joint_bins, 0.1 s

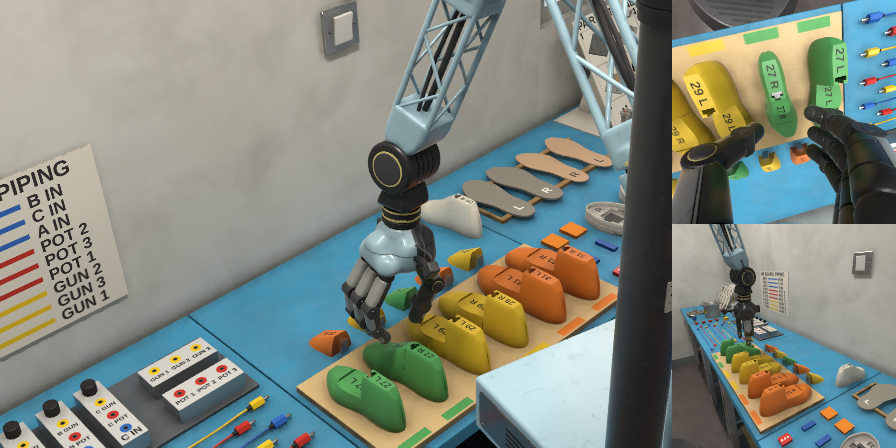R joints 4 33 20 129 -11 19 -66, 538 150 121, -1 13 -99, 2 99 13, 58, tips 0 -39 176, 30 34 178, 0 43 179, -30 44 178. Torso joints 530. Camera -557 700 1067, 78 -33 -53, -44 -89 -9

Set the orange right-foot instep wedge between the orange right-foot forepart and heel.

123 131 125 119 126 132 131 98 128 128 128 128 128 128 128 128 128 128 128 128 128
